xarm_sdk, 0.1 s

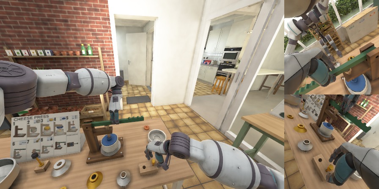R 555 -152 87, 0 0 -100, 86 51 0, 42, tips 21 26 153, 34 89 155, 9 89 155. L 742 62 266, -3 1 -100, 100 3 -3, 10, tips 21 -42 153, 33 -72 155, 9 -73 154. Base. Camera 217 -17 674, 90 -17 -40, -18 -98 0
right.set_servo_cartesian([555.5, -152.1, 87.0, -179.8, 0.0, 120.4])
right.set_gripper_position(303)
right.move_thumb(21.5, 26.5, 153.1)
right.move_index(33.5, 89.4, 154.6)
right.move_middle(9.1, 89.3, 154.7)
left.set_servo_cartesian([742.2, 61.8, 266.1, -178.1, -0.8, 91.9])
left.set_gripper_position(74)
left.move_thumb(21.4, -41.6, 153.2)
left.move_index(33.5, -71.8, 154.7)
left.move_middle(8.8, -72.8, 154.3)
base.move(0.0, 0.0, 0.0)

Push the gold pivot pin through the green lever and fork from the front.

right.set_servo_cartesian([555.7, -151.5, 86.2, -179.8, 0.0, 120.4])
right.set_gripper_position(298)
right.move_thumb(21.5, 27.9, 153.1)
right.move_index(33.5, 87.9, 154.5)
right.move_middle(9.1, 87.4, 154.8)
left.set_servo_cartesian([742.2, 61.7, 266.3, -178.1, -0.7, 91.9])
left.set_gripper_position(0)
left.move_thumb(25.2, -63.7, 146.1)
left.move_index(31.2, -58.9, 149.8)
left.move_middle(8.1, -63.9, 150.3)
base.move(-0.1, -0.1, 0.0)
